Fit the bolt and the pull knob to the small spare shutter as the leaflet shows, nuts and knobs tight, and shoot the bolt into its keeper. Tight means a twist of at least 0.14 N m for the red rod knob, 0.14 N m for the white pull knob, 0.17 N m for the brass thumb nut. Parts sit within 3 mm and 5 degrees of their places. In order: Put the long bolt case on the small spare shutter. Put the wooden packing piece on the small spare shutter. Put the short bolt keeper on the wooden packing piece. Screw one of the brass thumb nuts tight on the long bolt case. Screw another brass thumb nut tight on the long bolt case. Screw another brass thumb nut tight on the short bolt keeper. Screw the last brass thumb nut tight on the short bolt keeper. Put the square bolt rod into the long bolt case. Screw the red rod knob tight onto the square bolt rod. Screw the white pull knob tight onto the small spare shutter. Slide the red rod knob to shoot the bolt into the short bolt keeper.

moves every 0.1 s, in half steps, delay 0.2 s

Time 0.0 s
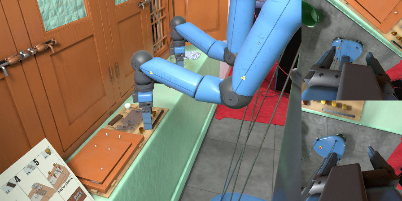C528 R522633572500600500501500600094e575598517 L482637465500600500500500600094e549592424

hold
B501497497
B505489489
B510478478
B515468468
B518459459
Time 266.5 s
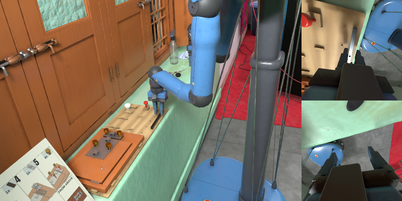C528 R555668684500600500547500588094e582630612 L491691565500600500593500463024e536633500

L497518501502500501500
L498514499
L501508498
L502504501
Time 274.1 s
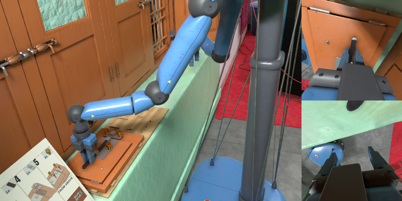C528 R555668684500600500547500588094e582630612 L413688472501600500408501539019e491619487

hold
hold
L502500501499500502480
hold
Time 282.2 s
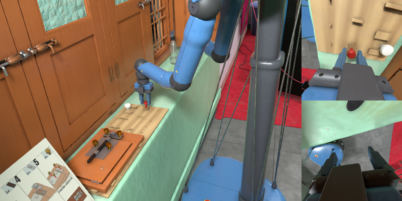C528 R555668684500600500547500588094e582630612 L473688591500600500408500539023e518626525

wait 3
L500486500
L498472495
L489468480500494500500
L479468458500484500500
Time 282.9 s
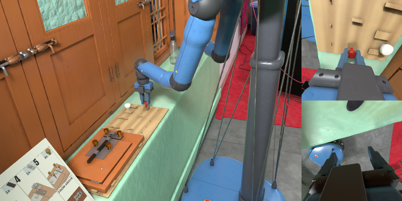C528 R555668684500600500547500588094e582630612 L473685591500600500408500539023e518626525

L467472431500472500500
L457478409500462500500
L452480400498454499500
L452482400498448499500
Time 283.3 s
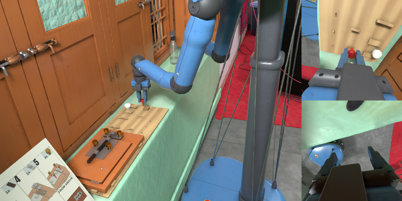C528 R555669684500600500547500588094e582630612 L467679579500600501403500524023e519628517

L449486401497444501500
L447488402497440501500
L448490401500438500500
L448490399500436500500
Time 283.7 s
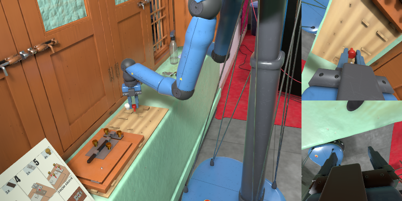C528 R555668684500600500547500588094e582630612 L456675557500600500401500484023e519630509

L449492397497436501500
L447492396497436501500
L447496396498438499500
L449498397500440500500
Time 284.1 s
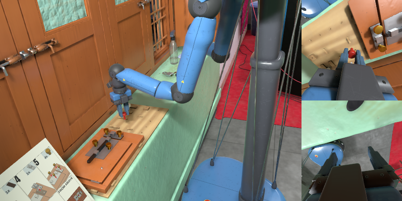C528 R555668684500600500547500588094e582630612 L445673535500600500420500440023e516630504

L450500399499442502500
L449502401497446501500
L447504402497454501500
L449508408499462502500
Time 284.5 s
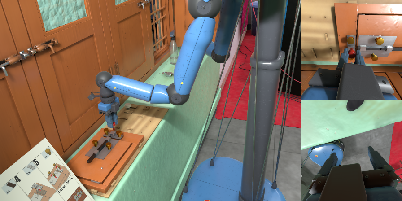C528 R555668684500600500547500588094e582630612 L434673512500600501455501411023e510628499

L459512430499472502500
L473514453498484499500
L488510477498492499500
L496502494499498502500
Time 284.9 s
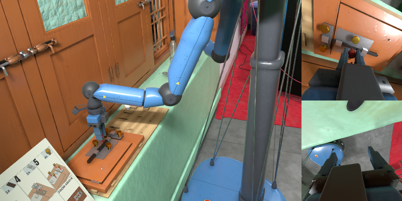C528 R555668684500600500547500588094e582630612 L424675495500600500479500402023e503626495

hold
hold
L497502501
L496504500
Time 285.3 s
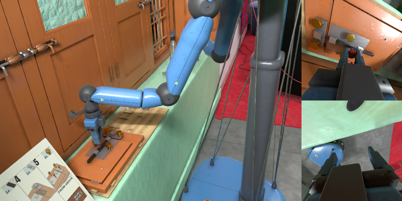C528 R555668684500600500547500588094e582630612 L423676493500600500481500402023e503626495

L496506500
L498508499
L500508500
L500508500500508500500
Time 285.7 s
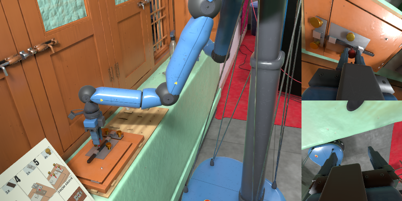C528 R555668684500600500547500588094e582630612 L422678493500600500481500402023e502625495

L500504500500550500500
L500504500500594500500
L500504500500614500500
L500504500500618500500
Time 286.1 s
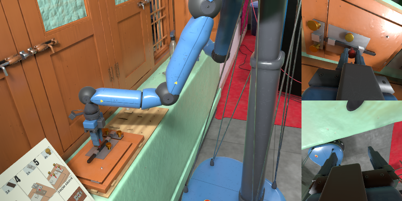C528 R555668684500600500547500588094e582630612 L422678493500600500456500410023e502625495

L498504499500620500500
L498502499499620502500
L498502499499620502500
L498502499499620502500
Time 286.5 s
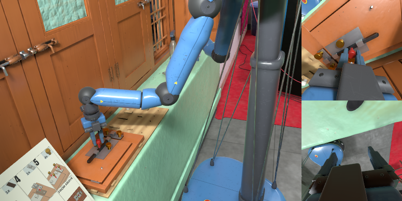C528 R555668684500600500547500588094e582630612 L422678493500600501403500478023e502625495

L498502499500618500500
L498502499500618500500
L498502499499620502500
L497502501499620502500
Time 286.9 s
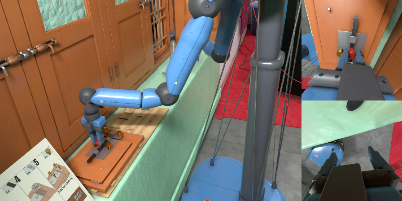C528 R555668684500600500547500588094e582630612 L422678493500600500422500562023e502625495

L497502501499618502500
L498502499500618500500
L498502499500620500500
L498502499499620502500
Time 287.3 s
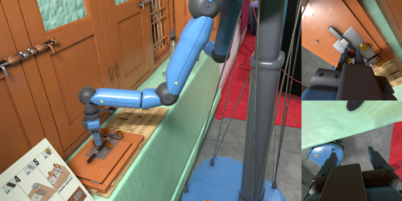C528 R555668684500600500547500588094e582630612 L422678493500600500500500600023e502625495

L498502499499618502500
L498502499497618501500
L498502499497618501500
L498504499499620502500
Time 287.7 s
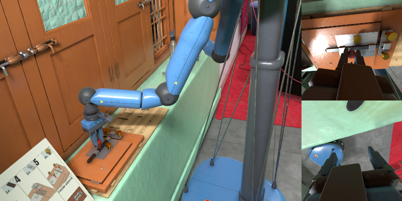C528 R555668684500600500547500588094e582630612 L422678493500600501578499562023e502625495

L497502501499620502500
L497502501499618502500
L497502501499618502500
L500502500502618501500
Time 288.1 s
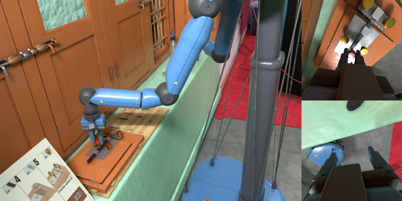C528 R555668684500600500547500588094e582630612 L422679493500600500597500477023e502625495

L500502500502618501500
L499502502500610500500
L499502502499570502500
hold
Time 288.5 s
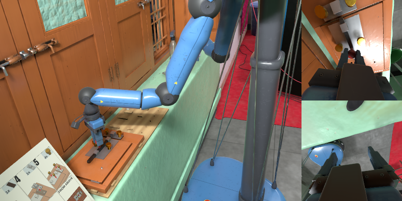C528 R555668684500600500547500588094e582630612 L422679493500600500543500410023e502625495

hold
hold
L500502500500500500515
L500502500500500500507
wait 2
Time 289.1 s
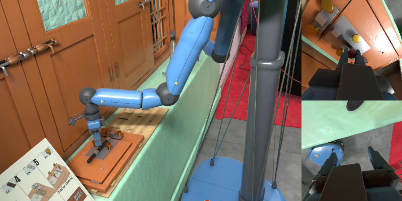C528 R555668684500600500547500588094e582630612 L422679493500600500524500403023e502625495

hold
hold
L500500500500472500500
L500500500500426500500
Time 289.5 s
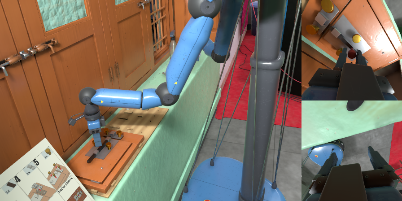C528 R555668684500600500547500588094e582630612 L422679493500600500524500403030e502625495

L500498500500394500500
L500498500500382500500
L500500500500380500500
L500500500500382500500
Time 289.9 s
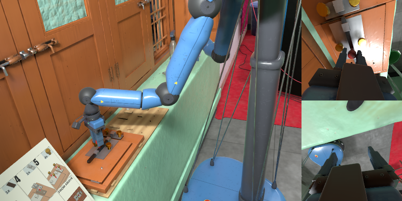C528 R555668684500600500547500588094e582630612 L422679493500600500581500442030e502625495

L500498500500382500500
L500498500502382501500
L500498500502382501500
L500500500500382500500
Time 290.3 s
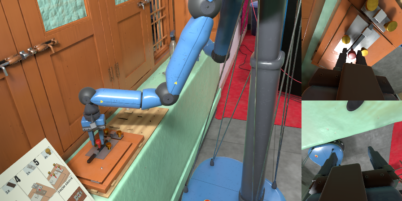C528 R555668684500600500547500588094e582630612 L422679493500600500596500528030e502625495

L500500500500382500500
L500500500500382500500
L500500500501382498500
L500500500500382500500
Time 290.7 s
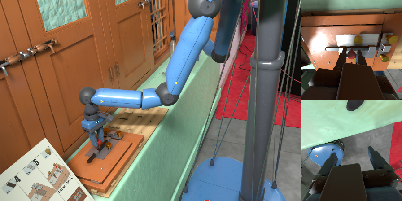C528 R555668684500600500547500588094e582630612 L422679493500600500538500593030e502625495

L501498498500382500500
L503498499502382501500
L502498501502382501500
L500500500500382500500
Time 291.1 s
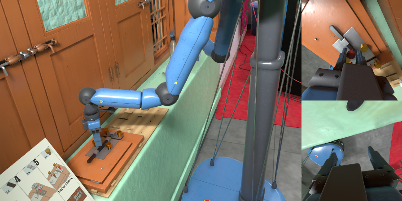C528 R555668684500600500547500588094e582630612 L422679493500600500451500587030e502625495

L500500500500382500500
L500500500500382500500
L500500500500382500500
L500498500500382500500
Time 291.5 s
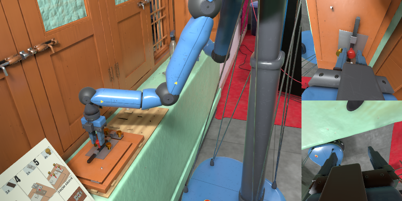C528 R555668684500600500547500588094e582630612 L422679493500600500401500516030e502625495

L500498500500410500470
L500500500500458500500
hold
hold
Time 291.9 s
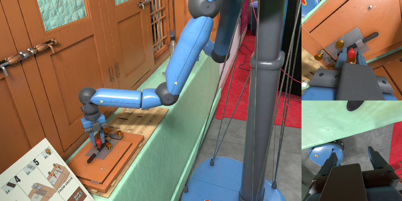C528 R555668684500600500547500588094e582630612 L422679493500600500411500454030e502625495

L500498500500500500500
hold
L500498500500526500500
L500500500500574500500
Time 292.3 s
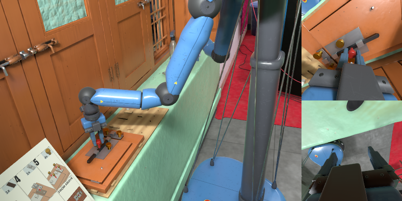C528 R555668684500600500547500588094e582630612 L422679493500600500411500454023e502625495

L500500500500608500500
L500500500500616500500
L498500499500618500500
L498500499500618500500
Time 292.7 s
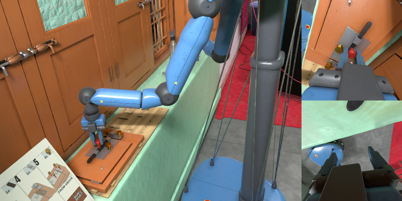C528 R555668684500600500547500588094e582630612 L422679493500600500403500522023e502625495

L498500499501618503500
L498500499501618503500
L497500501500618500500
L497500501500618500500
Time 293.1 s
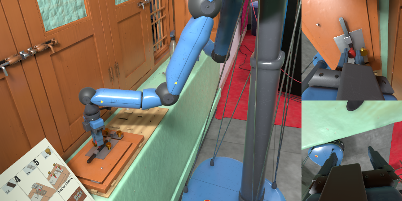C528 R555668684500600500547500588094e582630612 L423679493500600500457500590023e502625495

L497500501499618502500
L499500502501618503500
L499500502500618500500
L499500502500618500500
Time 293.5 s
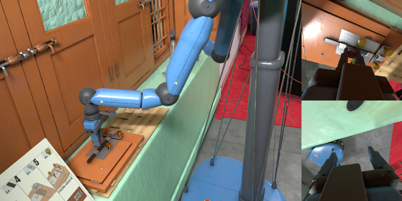C528 R555668684500600500547500588094e582630612 L422679493500600500544500590023e502625495

L499500502499618502500
L498500499499618502500
L497500501499618502500
L497500501499618502500
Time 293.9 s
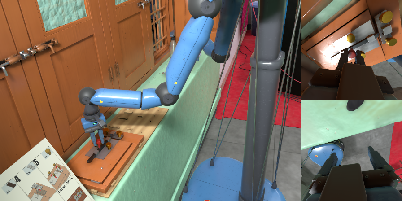C528 R555668684500600500547500588094e582630612 L422679493501600500598499522023e502625495

L497500501499618502500
L497500501501618503500
L499500502502620501500
L500500500500618500500
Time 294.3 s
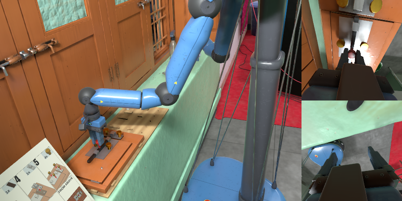C528 R555668684500600500547500588094e582630612 L422679493500600500578500437023e502625495

L500500500499590502500
L500500500499544502500
hold
hold
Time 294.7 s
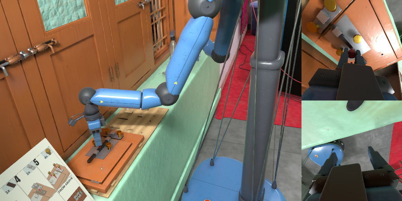C528 R555668684500600500547500588094e582630612 L422679493500600500525500403023e502625495

L500500500500500500514
L500500500500500500507
hold
hold
L500498500500492500500
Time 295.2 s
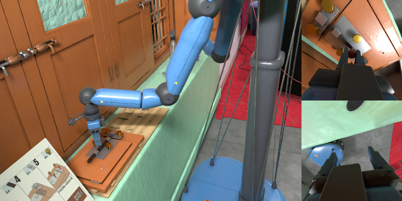C528 R555668684500600500547500588094e582630612 L422679493500600500524500403030e502625495

L501498498500450500500
L501500498500406500500
L500500500500386500500
L500500500500382500500
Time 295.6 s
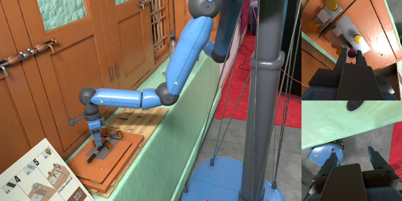C528 R555668684500600500547500588094e582630612 L422679493500600500548500413030e502625495

L500500500500382500500
L502500501500382500500
L502500501500382500500
L500500500500382500500
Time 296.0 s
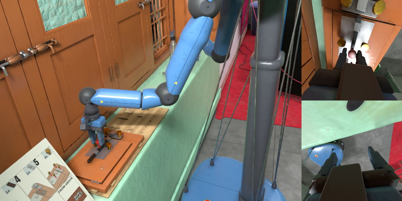C528 R555668684500600500547500588094e582630612 L422679493500600500599500483030e502625495

L500500500500382500500
L501500498502382501500
L501500498502382501500
L500498500500382500500
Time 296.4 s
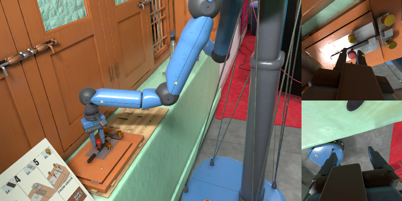C528 R555668684500600500547500588094e582630612 L422679493500600500575500567030e502625495

L499498502501382498500
L499500502500382500500
L500500500500382500500
L500500500500382500500
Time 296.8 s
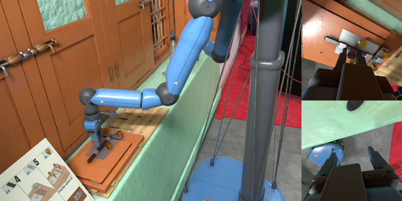C528 R555668684500600500547500588094e582630612 L422679493500600500494500600030e502625495

L501498498500382500500
L500498500500382500500
L500500500502382501500
L500500500502382501500
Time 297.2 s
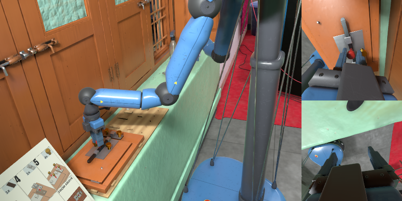C528 R555668684500600500547500588094e582630612 L422679493500600500418500557030e502625495

L500500500500382500500
L500500500500392500470
L500500500500432500500
hold
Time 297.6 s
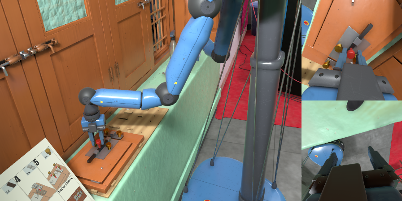C528 R555668684500600500547500588094e582630612 L422679493500600500404500472030e502625495

L500498500
L500498500500500500500
hold
L500498500500508500500
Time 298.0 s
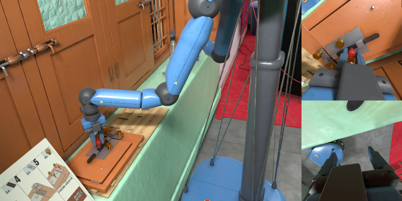C528 R555668684500600500547500588094e582630612 L422679493500600500411500454023e502625495

L500498500500550500500
L500498500499594502500
L500498500499614502500
L500498500500618500500
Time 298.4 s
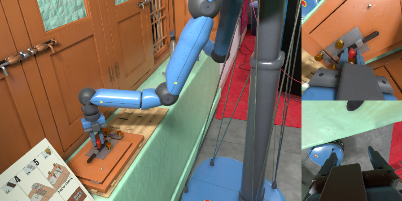C528 R555668684500600500547500588094e582630612 L422679493500600500402500478023e502625495

L498498499500618500500
L498500499499618502500
L497500501499618502500
L499498502500618500500
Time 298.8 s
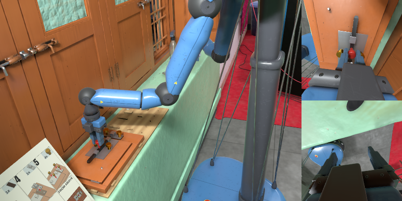C528 R555668684500600500547500588094e582630612 L422679493500600500422500562023e502625495

L499498502500618500500
L498500499500618500500
L500500500500618500500
L500500500499618502500
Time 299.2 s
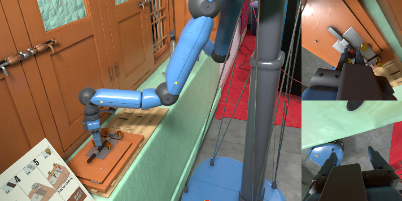C528 R555668684500600500547500588094e582630612 L422679493500600500500500600023e502625495

L500500500499620502500
L500498500499620502500
L500498500499618502500
L500500500499618502500
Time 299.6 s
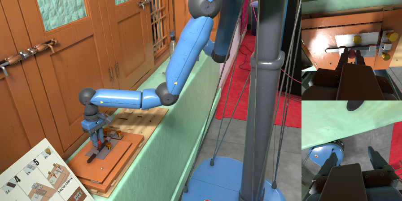C528 R555668684500600500547500588094e582630612 L422679493500600501579499562023e502625495

L499500502499618502500
L499500502500618500500
L499498502500618500500
L500498500499618502500
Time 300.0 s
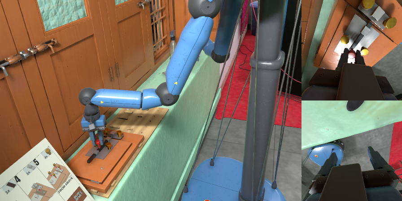C528 R555668684500600500547500588094e582630612 L422679493500600500597500477023e502625495

L500498500499618502500
L500498500500610500500
L500498500500568500500
hold
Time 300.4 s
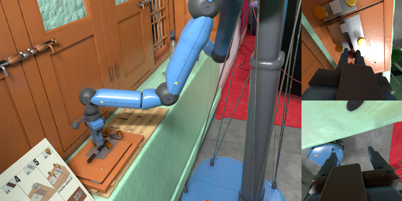C528 R555668684500600500547500588094e582630612 L422679493500600500543500410023e502625495

L501498498500504500500
hold
hold
hold
